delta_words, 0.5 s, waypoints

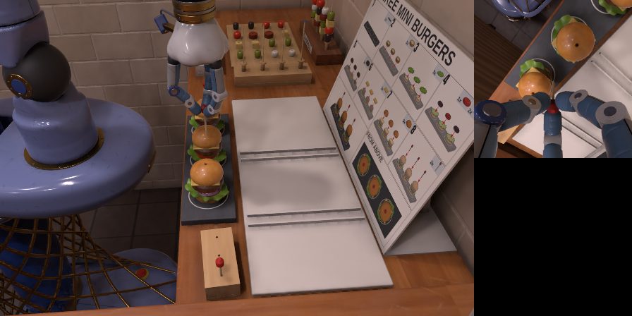R -61 360 557, 1 100 -1, 97 -1 23, 7, tips 0 -11 146, 10 6 147, -10 5 146. Base. Camera 1435, -1 65 76, 100 2 0

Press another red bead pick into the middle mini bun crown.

R left 7 down 8 away 54 tipaway 1 close 7t500508496i491494495m509495495 B500500500
